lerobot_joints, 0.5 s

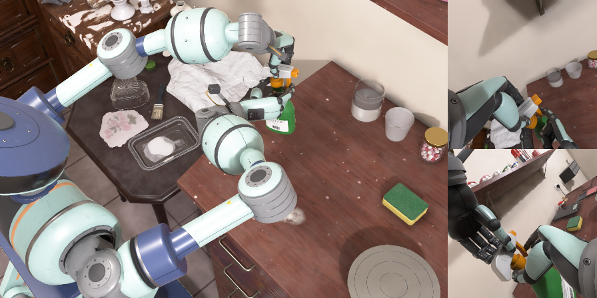R joints 109 22 -115 109 -162 91 14, 669 -56 230, 89 42 -18, 43 -90 4, 27, tips 15 18 124, 14 76 125, 6 44 69, -10 41 60. L joints 108 -5 -81 48 64 -93 65, 677 -52 274, 0 1 -100, -96 -27 0, 18, tips 14 -27 124, 20 -60 126, 5 -60 125, -13 -58 121. Torso joints 379. Camera -22 -776 1286, 34 50 -80, 76 -64 -7
{"right_j1.pos": 108.8, "right_j2.pos": 22.0, "right_j3.pos": -114.7, "right_j4.pos": 109.1, "right_j5.pos": -161.6, "right_j6.pos": 90.7, "right_j7.pos": 14.2, "right_grip.pos": 28, "right_thumb_x.pos": 15.4, "right_thumb_y.pos": 17.8, "right_thumb_z.pos": 124.0, "right_index_x.pos": 14.4, "right_index_y.pos": 76.2, "right_index_z.pos": 125.1, "right_middle_x.pos": 6.3, "right_middle_y.pos": 43.6, "right_middle_z.pos": 68.5, "right_ring_x.pos": -9.9, "right_ring_y.pos": 40.6, "right_ring_z.pos": 60.5, "left_j1.pos": 108.4, "left_j2.pos": -5.4, "left_j3.pos": -81.4, "left_j4.pos": 48.0, "left_j5.pos": 64.1, "left_j6.pos": -92.9, "left_j7.pos": 65.1, "left_grip.pos": 19, "left_thumb_x.pos": 14.4, "left_thumb_y.pos": -27.0, "left_thumb_z.pos": 124.3, "left_index_x.pos": 19.5, "left_index_y.pos": -60.3, "left_index_z.pos": 125.8, "left_middle_x.pos": 4.5, "left_middle_y.pos": -59.8, "left_middle_z.pos": 125.5, "left_ring_x.pos": -12.8, "left_ring_y.pos": -57.8, "left_ring_z.pos": 121.3, "t1.pos": 379.3}

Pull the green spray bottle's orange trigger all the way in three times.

{"right_j1.pos": 108.8, "right_j2.pos": 21.6, "right_j3.pos": -114.5, "right_j4.pos": 109.2, "right_j5.pos": -161.5, "right_j6.pos": 91.2, "right_j7.pos": 14.2, "right_grip.pos": 12, "right_thumb_x.pos": 17.4, "right_thumb_y.pos": 46.4, "right_thumb_z.pos": 116.9, "right_index_x.pos": 18.2, "right_index_y.pos": 49.0, "right_index_z.pos": 118.1, "right_middle_x.pos": 6.3, "right_middle_y.pos": 43.6, "right_middle_z.pos": 64.1, "right_ring_x.pos": -9.9, "right_ring_y.pos": 42.1, "right_ring_z.pos": 56.6, "left_j1.pos": 108.5, "left_j2.pos": -5.5, "left_j3.pos": -81.4, "left_j4.pos": 47.9, "left_j5.pos": 64.1, "left_j6.pos": -93.1, "left_j7.pos": 65.1, "left_grip.pos": 3, "left_thumb_x.pos": 17.9, "left_thumb_y.pos": -62.1, "left_thumb_z.pos": 110.3, "left_index_x.pos": 19.8, "left_index_y.pos": -36.4, "left_index_z.pos": 114.9, "left_middle_x.pos": 4.7, "left_middle_y.pos": -53.8, "left_middle_z.pos": 123.1, "left_ring_x.pos": -12.2, "left_ring_y.pos": -52.8, "left_ring_z.pos": 119.3, "t1.pos": 379.4}
